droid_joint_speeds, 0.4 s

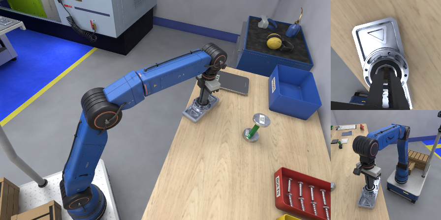R joints -4 19 64 -1 93 4, 998 -25 48, 6 -1 -100, 0 -100 1, 9. Camera 492 -544 731, 33 59 -74, 90 -42 6

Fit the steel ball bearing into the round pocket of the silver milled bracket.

[0.00, 0.00, 0.00, 0.00, 0.03, 0.00, 0.80]
